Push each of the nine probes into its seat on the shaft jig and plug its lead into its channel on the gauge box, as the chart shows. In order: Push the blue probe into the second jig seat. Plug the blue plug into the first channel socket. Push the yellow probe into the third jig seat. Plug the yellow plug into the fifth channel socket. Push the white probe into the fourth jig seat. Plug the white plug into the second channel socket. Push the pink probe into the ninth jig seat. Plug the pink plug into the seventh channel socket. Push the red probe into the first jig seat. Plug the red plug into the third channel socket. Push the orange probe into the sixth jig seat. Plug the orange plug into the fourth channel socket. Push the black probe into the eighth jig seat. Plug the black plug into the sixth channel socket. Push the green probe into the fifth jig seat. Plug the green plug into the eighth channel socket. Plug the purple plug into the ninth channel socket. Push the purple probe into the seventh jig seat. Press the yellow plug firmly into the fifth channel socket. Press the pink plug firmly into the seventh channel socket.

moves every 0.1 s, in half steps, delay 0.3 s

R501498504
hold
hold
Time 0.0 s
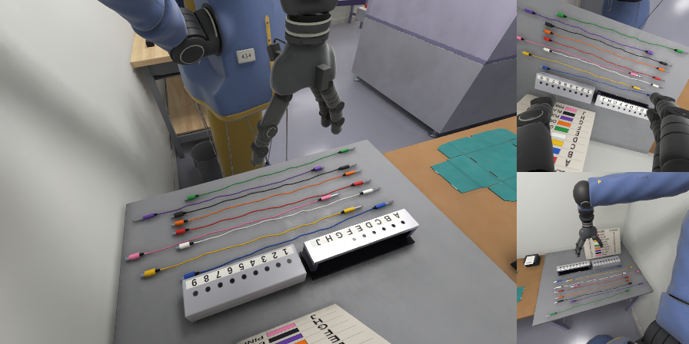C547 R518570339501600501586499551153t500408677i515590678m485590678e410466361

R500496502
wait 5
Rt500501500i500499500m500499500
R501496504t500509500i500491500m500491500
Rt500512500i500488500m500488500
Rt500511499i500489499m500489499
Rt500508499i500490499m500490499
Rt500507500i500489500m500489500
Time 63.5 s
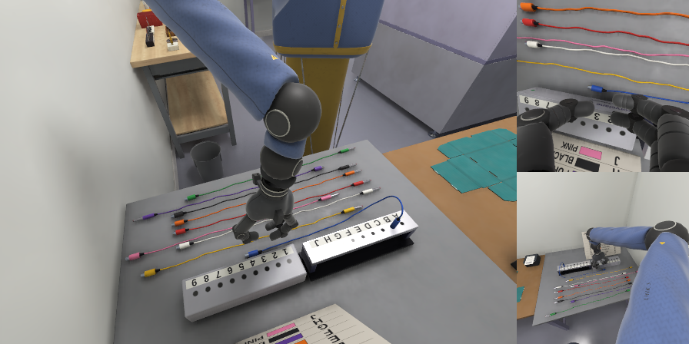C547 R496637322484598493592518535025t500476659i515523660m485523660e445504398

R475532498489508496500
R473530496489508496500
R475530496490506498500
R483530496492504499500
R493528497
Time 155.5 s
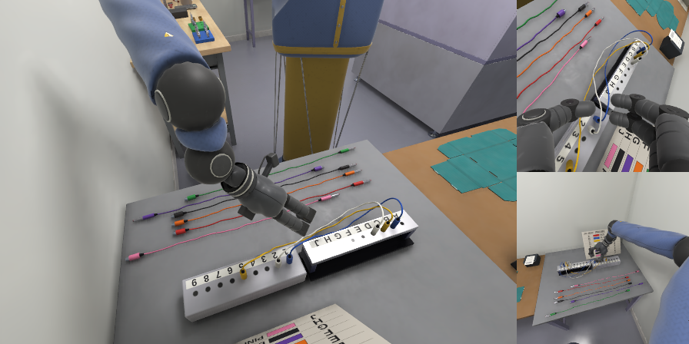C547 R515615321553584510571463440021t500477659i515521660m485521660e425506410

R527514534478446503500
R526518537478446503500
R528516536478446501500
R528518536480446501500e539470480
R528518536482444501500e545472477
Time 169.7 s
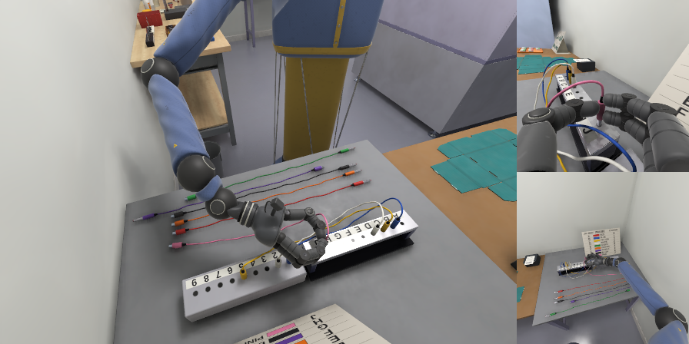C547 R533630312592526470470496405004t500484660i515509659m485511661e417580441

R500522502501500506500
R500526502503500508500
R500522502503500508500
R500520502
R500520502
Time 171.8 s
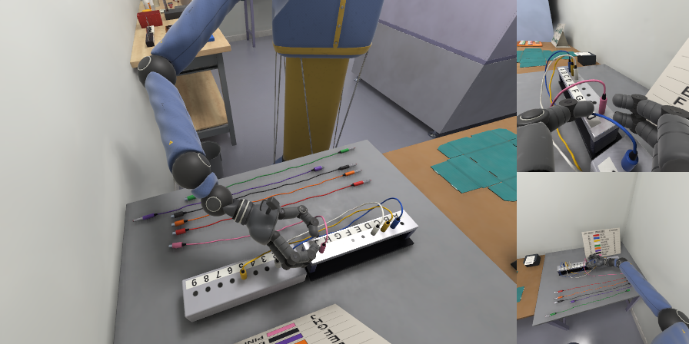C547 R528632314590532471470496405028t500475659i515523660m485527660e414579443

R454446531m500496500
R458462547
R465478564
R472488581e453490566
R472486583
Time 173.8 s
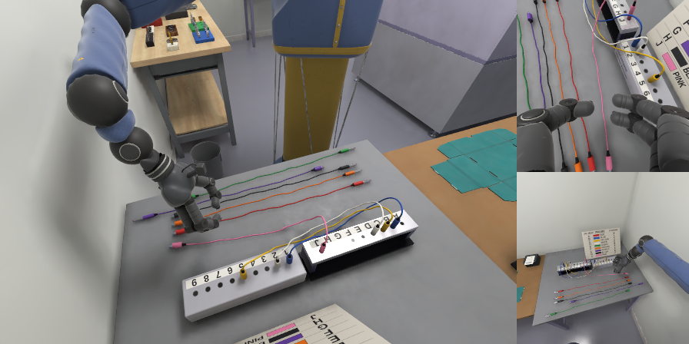C547 R464628333545589494495496400025t500475659i515523660m485523660e395535442

R424540481509486559500e596418401
R433542484507490547500
R445544486502494530500e561486448
R461544494500498516500
R475534496499498508500
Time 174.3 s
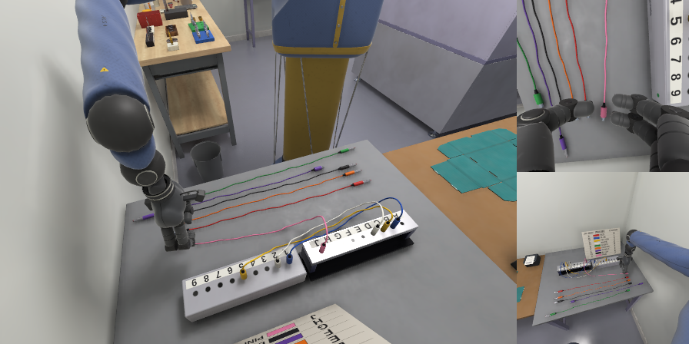C547 R443639328499600506508506400025t500475659i515523660m485523660e412515420

R490522500
hold
hold
hold
R504504501
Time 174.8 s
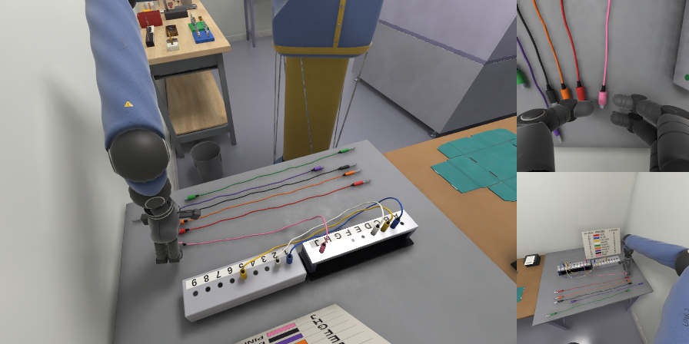C547 R433650326485599507510509401025t500475659i515523660m485523660e420515414

R504512501500502500500
R505518503502502500500
R505516503
R504518501
R502520502
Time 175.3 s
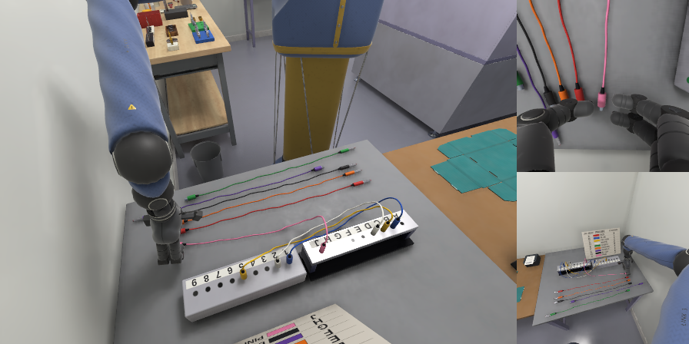C547 R434651326485599507510509401025t500475659i515523660m485523660e421516413

R502518502
R502514502
R502510502
R502508502
hold
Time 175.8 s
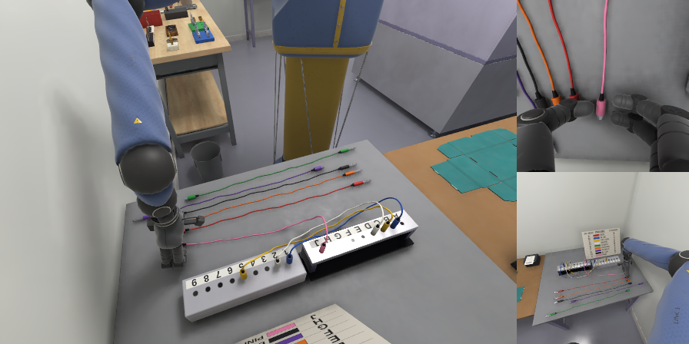C547 R434657327485599508509510401025t500475659i515523660m485523660e422520412

R502504502
hold
R503504504
hold
Rt500505500i500495500m500495500
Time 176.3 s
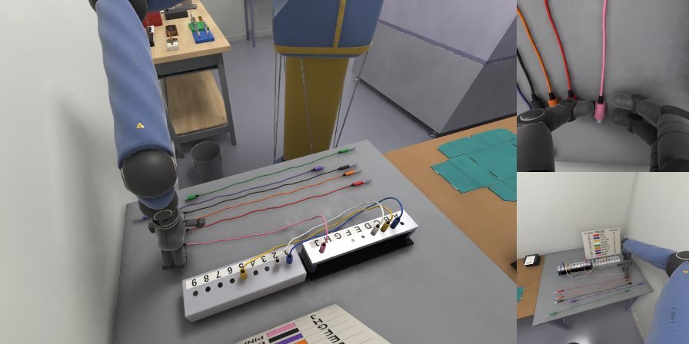C547 R434659326485598509509510401025t500475658i515523660m485523660e423521411

hold
Ri500495500m500495500
Rt500503501i500495500m500495500
Rt500503501i500495500m500495500
Rt500504500i500495500m500495500
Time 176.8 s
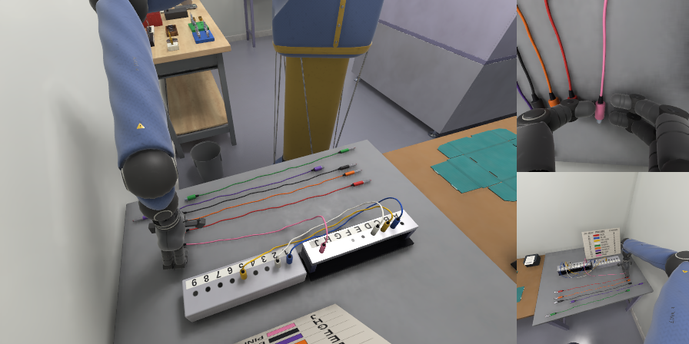C547 R434659326485598509510511401019t500479658i515520660m485519660e424521411

Rt500499500i500495500m500495500
Ri500495500m500495500
Ri500495500m500500499
Rt500501501i500500499m500499500
Rt500504499i500500499m500499499
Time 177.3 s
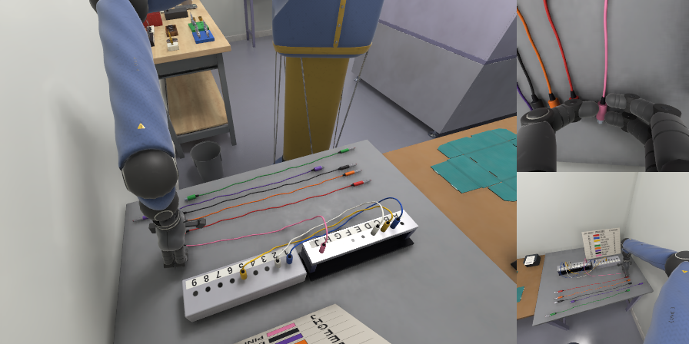C547 R434659326485598509509511401009t500482658i515513660m485513661e424522411

Ri500500499m500497499
Rt500504499i500498499m500496498
Rt500504499m500495498
Ri500497499
Rt500505498m500494497
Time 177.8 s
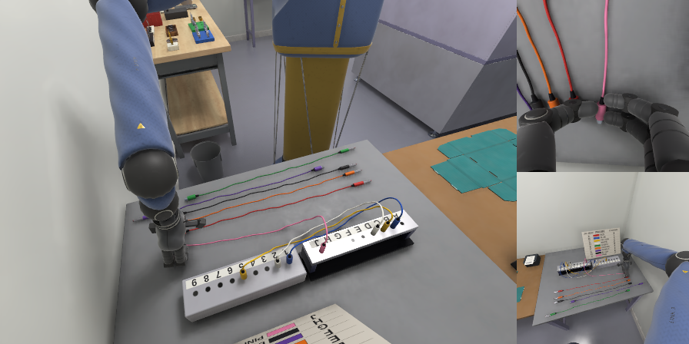C547 R434659326485598509509510401008t500482658i515510660m485512660e424522411

hold
R500500502
R500494502
R502486502
R502474502t500507497i500497499m500493496
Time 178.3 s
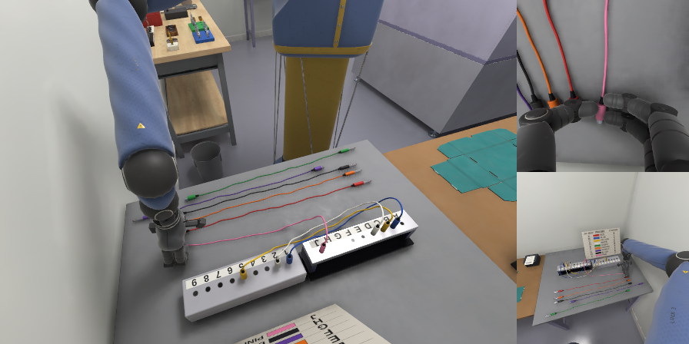C547 R434659326485598509509510401007t500482658i515510659m485512661e423521411

R506458501e500478498
R510438497498502498500e496468501
R518426487494504489500e483468509
R527422478488512472500
R536432472481516456500
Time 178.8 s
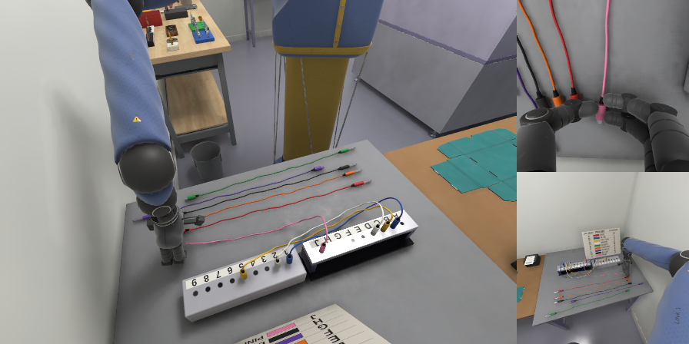C547 R434655326485599508509509401007t500482659i515509660m485512661e422518412

R537442466478520449500
R541454463477520445500
R543460463480518444500
R543464463481518442500e455552551
R545466463481518442500
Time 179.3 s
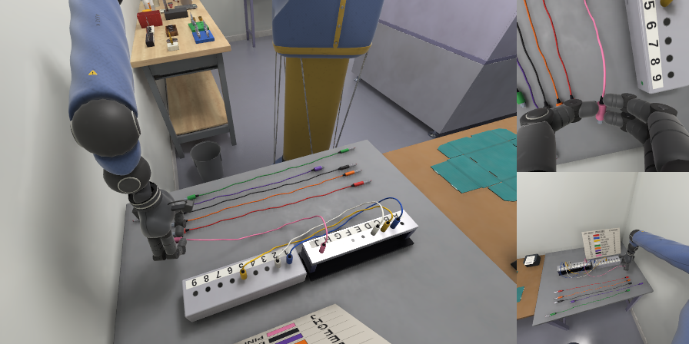C547 R442637320511599496499496400006t500482659i515509660m485512661e409514423

R545468463483518442500
R545472463485516440500
R545474461485514440500
R545476461485514440500
R547478461487512439500
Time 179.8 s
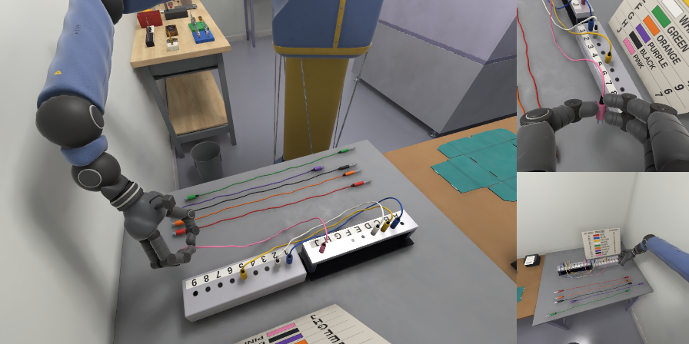C547 R454628309553581476478486403006t500482659i515509660m485512661e397526436

R551482460489510437500
R547500463490508445500i500498499m500492496
R533534475493506467500
R517558489496504484500e540556484
R508554499
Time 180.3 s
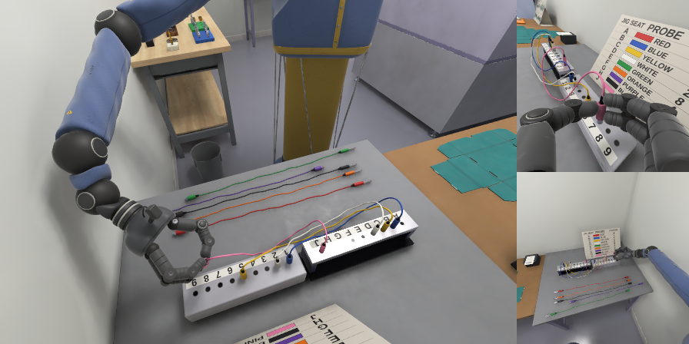C547 R466620297583542462462492408006t500482659i515509660m485512661e400550441

R504538501
R505518503
hold
hold
R502504502502502500500
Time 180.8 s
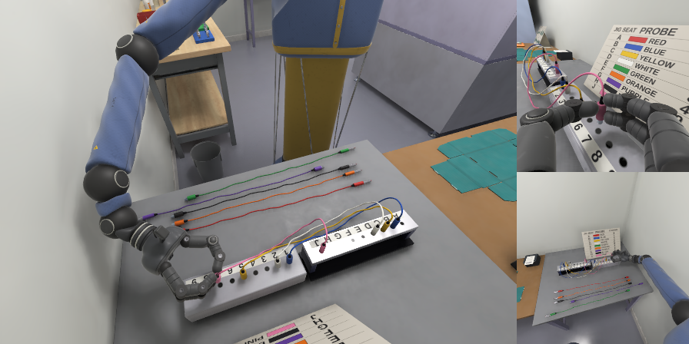C547 R470631294587528459459495409006t500482659i515509660m485512661e407563439

R502510502t500507496i500499500
R502516502502500500500
R504516501502500500500
R504514501
R502510502
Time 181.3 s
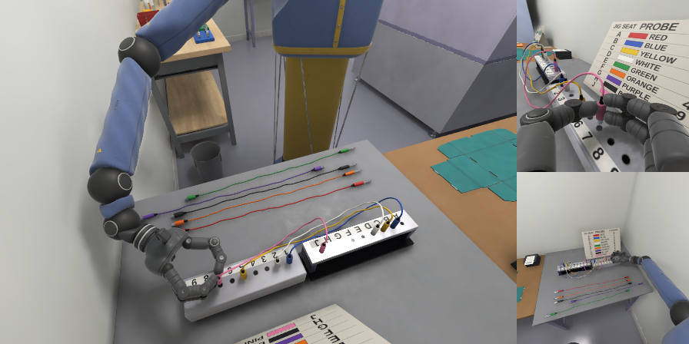C547 R471633294587528458458496409006t500482659i515509660m485512661e408564439

R502506502
R504506501
R504504501
R502504502
hold
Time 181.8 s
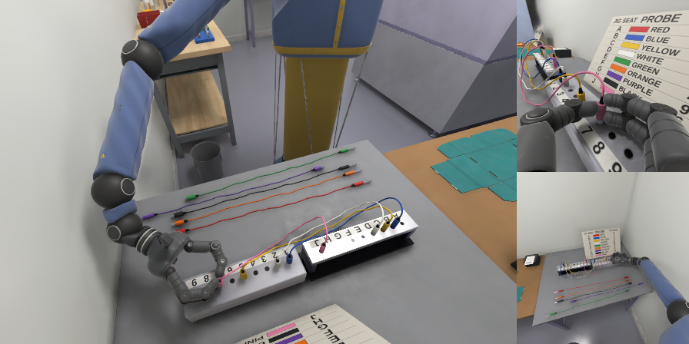C547 R470637294587528459458497409006t500482659i515509660m485513661e410566438

R501502504
hold
hold
R500496502
R500490502
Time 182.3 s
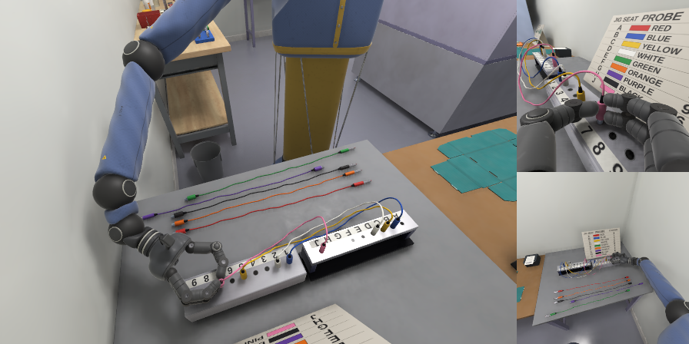C547 R471638293587528459458497409007t500482659i515510661m485513661e411566437

R502484502
R502480502
hold
hold
hold
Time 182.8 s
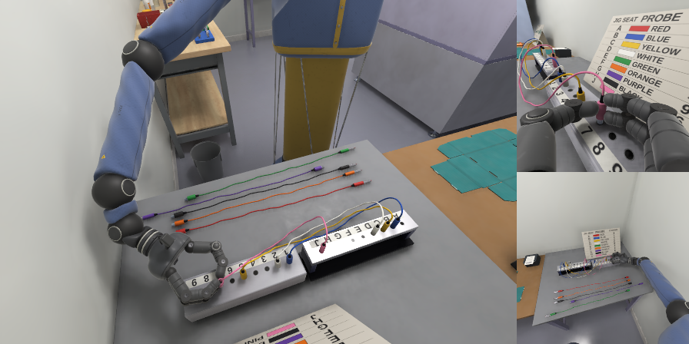C547 R471637293587528459458497409007t500482659i515510660m485513661e410566438

R502496502
hold
R505496503
R505498503
R504502501
R502506502
R504506501
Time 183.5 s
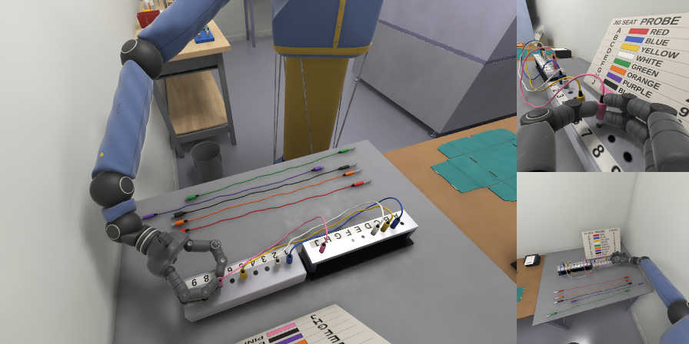C547 R471636293587528459458497409007t500482659i515510660m485513661e409565438

R502504502
R502504502
R503504504
hold
hold
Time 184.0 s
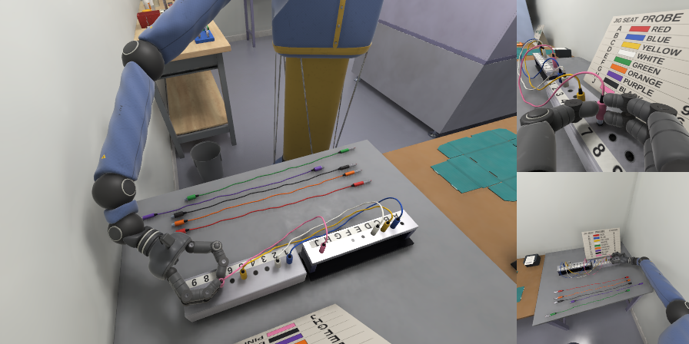C547 R471638293587528459458497409007t500482659i515510660m485513661e410566437

R499500504
R493498507
R491500507
R489500508m500491495
R491502507
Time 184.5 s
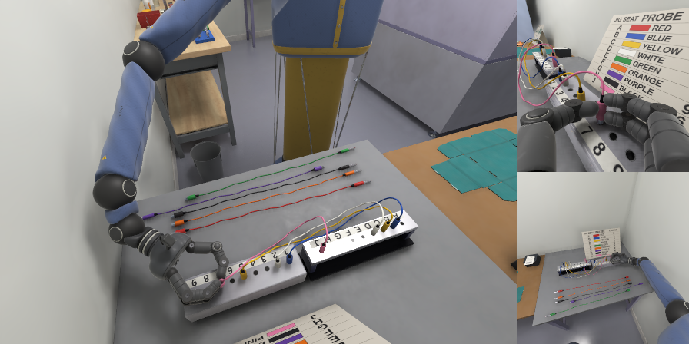C547 R471638294587528459458497409007t500482658i515510661m485513661e411566437

hold
R499502504
R501504504
hold
R503502504
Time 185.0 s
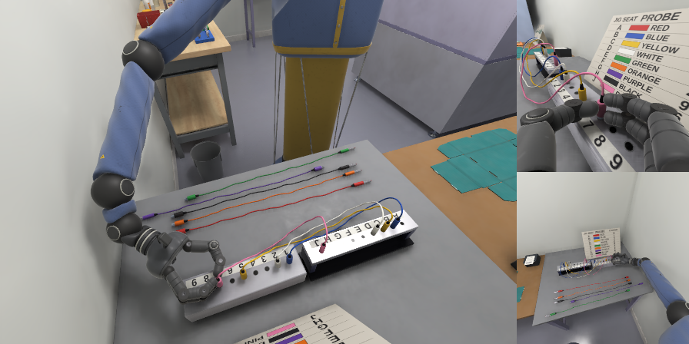C547 R469638295587527459458497409007t500482659i515510660m485513661e410566438

hold
hold
R503502504t500510494i500496499m500489493
R501506504m500488493
R501508504t500511493i500495498m500487492
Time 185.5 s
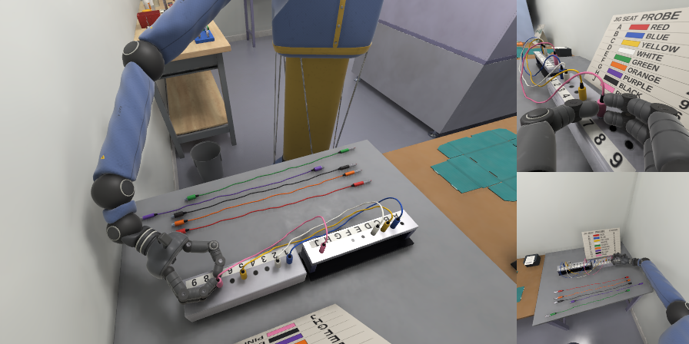C547 R469639295587527459458497409007t500483659i515510660m485513661e410566438

R501510504
R501512504
R501514504
hold
R503510504500500502500
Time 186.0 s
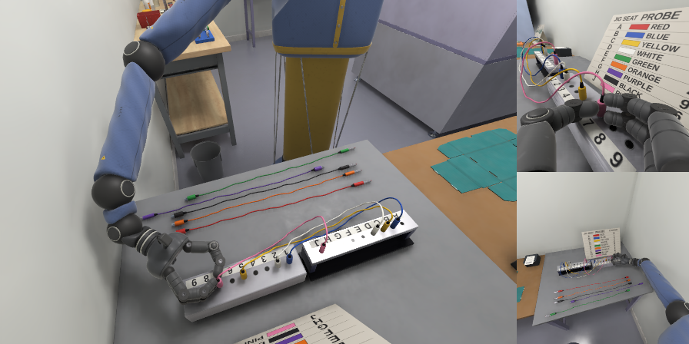C547 R469639295587527459458497409006t500483659i515510661m485513661e410567438

R501508504506500513500
R501506504512500525500
R499506504517500532500t500511494i500492495m500489494e489440477
R497506505518500536500
R499504506520500539500
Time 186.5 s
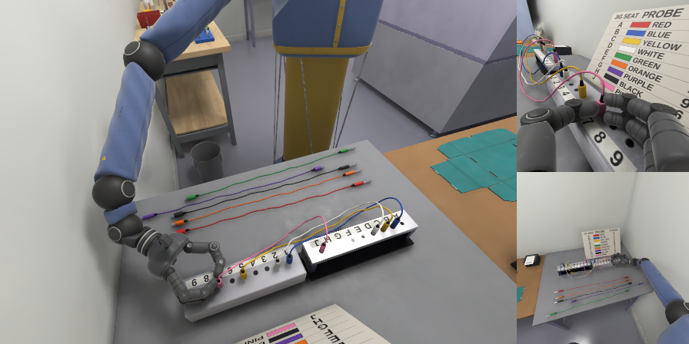C547 R469640294586531459458496409006t500483659i515510660m485512661e410565437

R501504504520500541500
R501506504520500541500i500490497m500499501
R501506504520500539500
R499508504514500526500
R499510504506500513500
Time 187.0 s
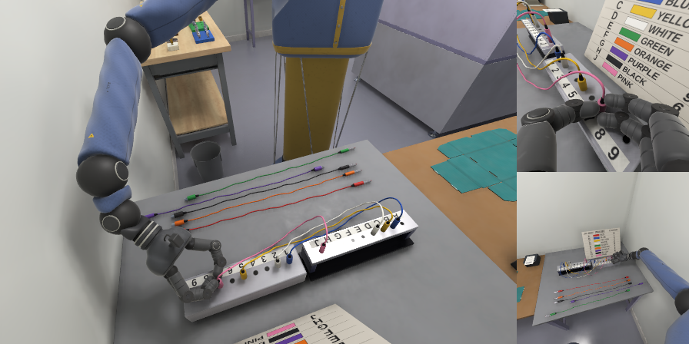C547 R469640295571561466459497409001t500483659i515511659m485502655e408548431

hold
hold
R499506504t500511494m500499500
R500502502t500507496i500495499m500505501
R502500502t500498499i500505501m500514503
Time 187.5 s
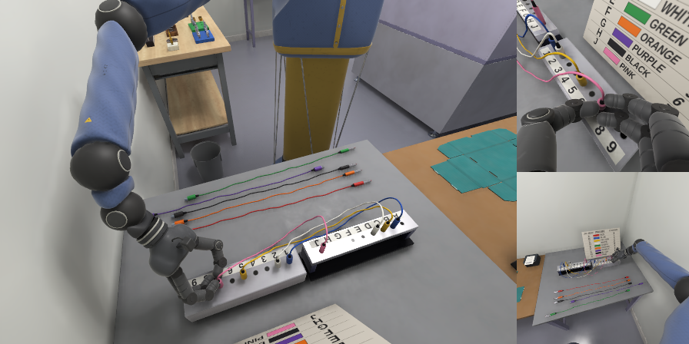C547 R468640295558576472459498409001t500483659i515510658m485502656e411539425

Rt500493499i500512501m500520503
R501492506t500492500i500514502m500517503e502494498
R498484510t500494500i500515503m500510501e496488501
R494472511i500506501
R488472512i500501500
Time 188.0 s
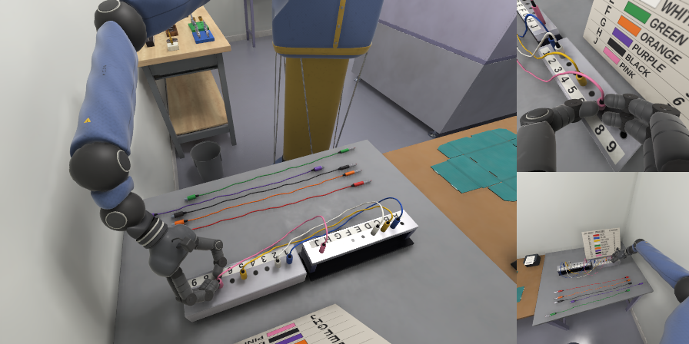C547 R468640295558577473459498409010t500481659i515512658m485513659e411539425

R482466513
R478460513
R479440511i500499500
R483428509
R493446507
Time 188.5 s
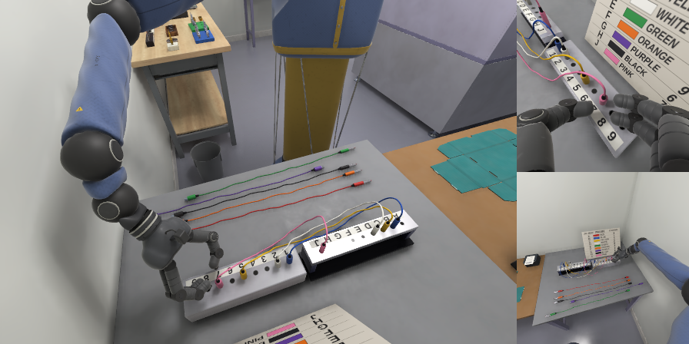C547 R465635297558577472459498409027t500475659i515524660m485523660e407535428

R499476504
R502496502
hold
hold
hold
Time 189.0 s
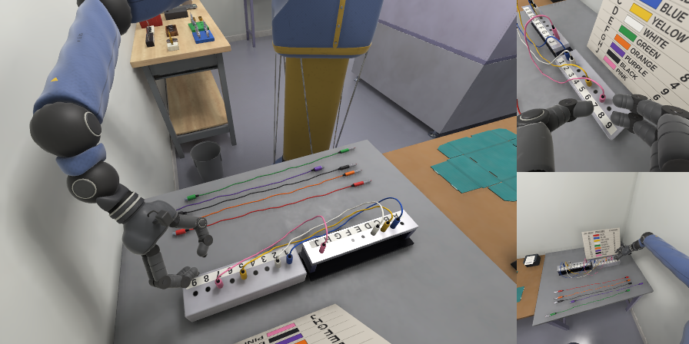C547 R461623299558577472459498409026t500475659i515524660m485523660e403530431

R509476517498498500500t500501500i500499500m500499500e492488503
R517460532496492503500t500504498i500497499m500497499
R533458546489476510500t500502499i500499499m500499499
R552472551482458515500t500505498i500496498m500496498
R562486549478448517500t500500501i500499500m500499500
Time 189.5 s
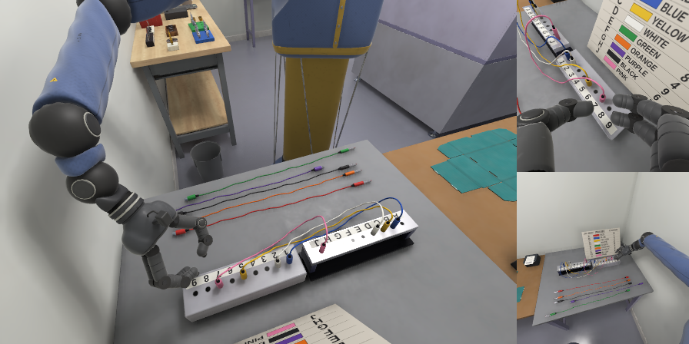C547 R462622300558577473460498408026t500475659i515523660m485523660e402529432

R563498545478446517500t500502500i500497500m500497500
R563504545478448515500t500498501i500502501m500502501e511474482
R563506545478448515500t500499501i500501501m500501501e515470482
R561506545478446515500i500501501
R563506543478446513500
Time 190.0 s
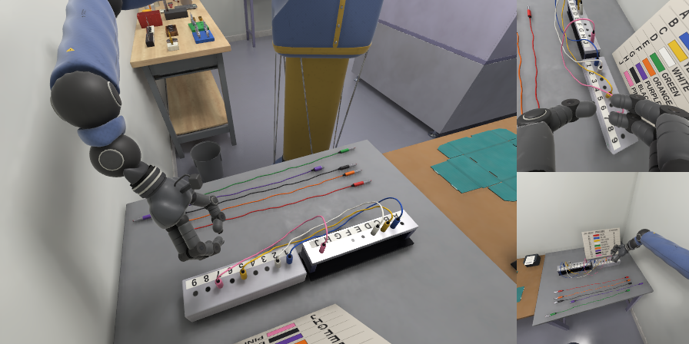C547 R474616311557580480495479402019t500479658i515520659m485520659e399521433

R565512543478446513500
R563510541479446511500
R565508541479446511500e528478472
R565510541479446511500e529472467
R563510543479446511500
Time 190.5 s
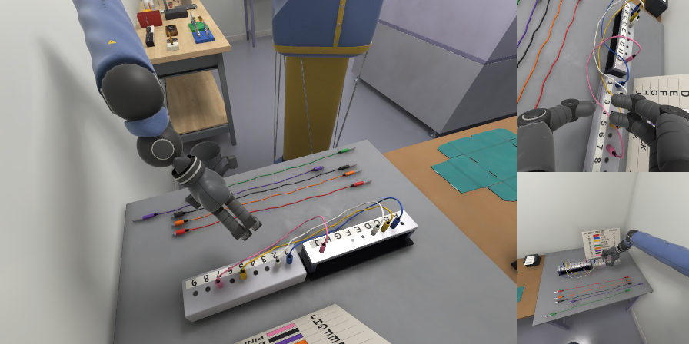C547 R490619323553584489543463418021t500478659i515521660m485521660e403514429

R563510541479446509500
R563514543479446509500
R563512541481446509500
R563512541481444509500e545474463
R563512541481444507500
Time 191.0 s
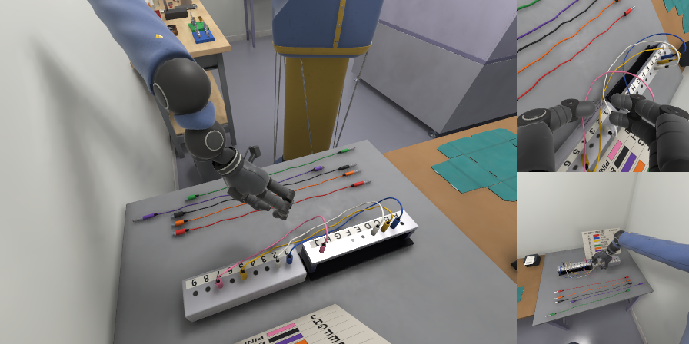C547 R506623333548588497579456457021t500478659i515521660m485521660e409508423

R563510541481444507500
R563514541483446507500
R563514541483444507500e551480464
R563514541483444507500e555478463
R563512541484444504500e555480465
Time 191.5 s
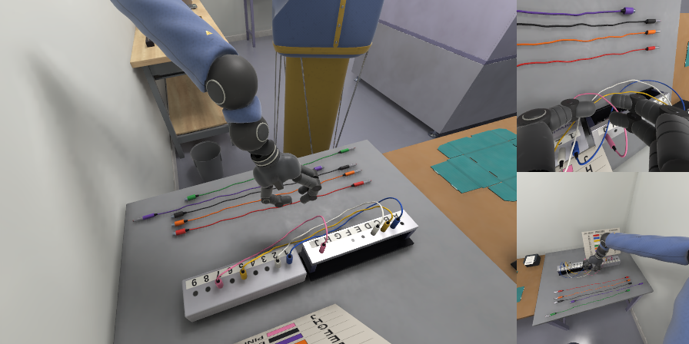C547 R522627344541591503591459509021t500478659i515521660m485521660e419502414

R563512541484444504500e559482465
R563514541484444504500e565482464
R561514539484444504500
R563516541486442504500
R561514541486442504500
